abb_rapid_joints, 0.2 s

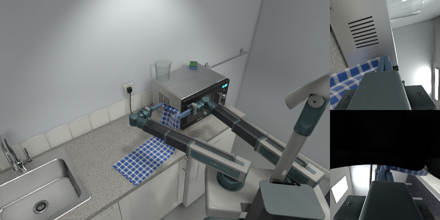R joints -41 159 161 88 -94 0, 425 476 1156, -70 71 -4, 3 -3 -100, 3. L joints 63 132 133 88 -101 -9, 537 623 1155, 80 -60 -4, -5 -13 99, 1. Torso joints 677. Camera -704 448 2107, 78 9 -62, 12 -99 0
T_ROB_R: MoveAbsJ [-41.3,159.4,161.2,87.8,-93.6,-0.3], vmax, fine, tool0;
T_ROB_R: g_MoveTo 2.7;
T_ROB_L: MoveAbsJ [63.5,132.0,132.8,87.7,-100.7,-8.5], vmax, fine, tool0;
T_ROB_L: g_MoveTo 0.9;
Set_torso [676.9];

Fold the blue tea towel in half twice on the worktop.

T_ROB_R: MoveAbsJ [-41.2,159.4,161.1,87.7,-93.6,-0.3], vmax, fine, tool0;
T_ROB_R: g_MoveTo 0.4;
T_ROB_L: MoveAbsJ [63.4,131.8,132.6,87.7,-100.6,-8.5], vmax, fine, tool0;
T_ROB_L: g_MoveTo 0.0;
Set_torso [698.9];
